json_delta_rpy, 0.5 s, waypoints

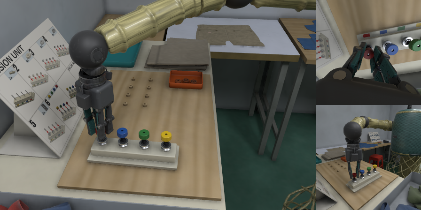R 791 354 906, 0 0 -100, -99 15 0, 23. Base. Camera 374 843 1426, 36 -73 -58, -90 -44 0

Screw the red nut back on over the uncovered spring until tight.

{"arm": {"position": {"x": -0.9, "y": -0.1, "z": -0.2}, "rotation": {"roll": 0.0, "pitch": 0.0, "yaw": -58.1}, "grip": 0.16}, "base": {"forward": 0.2, "left": 0.0, "turn_left": 0.0}}
